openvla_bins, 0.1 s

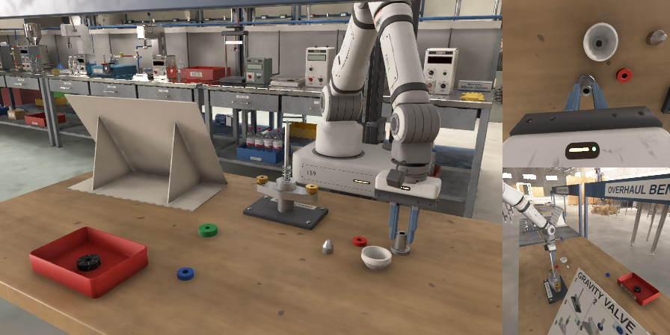R 299 132 809, 1 95 32, -86 -15 49, 22. Base. Camera 420, -1 -95 -31

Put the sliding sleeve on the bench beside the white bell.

128 128 128 128 128 128 83 128 128 128
